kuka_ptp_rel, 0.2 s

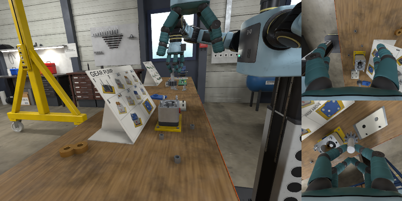R joints 105 21 -90 98 -76 94 17, 424 -19 232, -1 -1 -100, -50 -86 1, 11, tips 19 -15 130, 19 12 131, -19 3 130, -19 -7 130. L joints 124 79 -95 111 -73 114 34, 379 367 313, 0 1 -100, 100 -2 0, 112, tips 19 66 131, 19 -66 131, -19 -66 131, -19 66 131. Torso joints 754. Base. Camera 395 748 294, 20 -94 -27, -98 -20 -5

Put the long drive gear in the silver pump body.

R: PTP_REL {A1 -0.89, A2 -9.97, A3 0.81, A4 -9.75, A5 -1.13, A6 0.38, A7 -13.21}
R: GRIP(0.0)
L: PTP_REL {A1 0.02, A2 0.03, A3 0.02, A4 0.06, A5 0.02, A6 0.02, A7 0.04}
L: GRIP(111.3)
